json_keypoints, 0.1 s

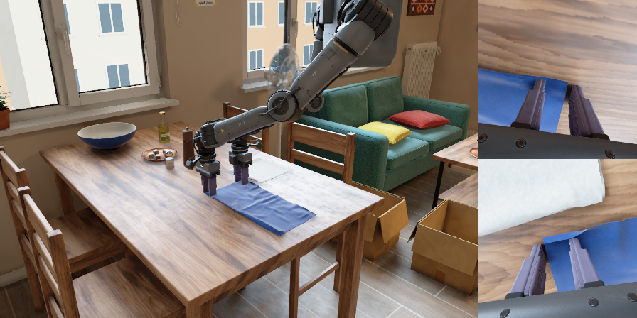R 404 -41 13, -2 3 -100, -63 78 4, 34. L 526 56 13, -3 3 -100, 62 -78 -4, 33. Base. Camera 395 1401 658, 1 -93 -36, -100 -1 -2
{"right": {"points": [406.4, -44.5, 132.9, 420.4, -61.9, 12.0, 386.8, -20.1, 14.0]}, "left": {"points": [528.9, 52.3, 132.9, 542.5, 35.1, 12.0, 509.2, 76.6, 14.0]}, "base": [0.0, 0.0, 0.000]}

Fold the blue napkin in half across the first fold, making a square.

{"right": {"points": [407.5, -44.7, 130.9, 410.9, -48.8, 10.6, 398.4, -33.2, 11.4]}, "left": {"points": [529.1, 53.0, 129.9, 532.2, 48.9, 9.6, 519.5, 64.7, 10.5]}, "base": [0.2, -0.1, 0.000]}
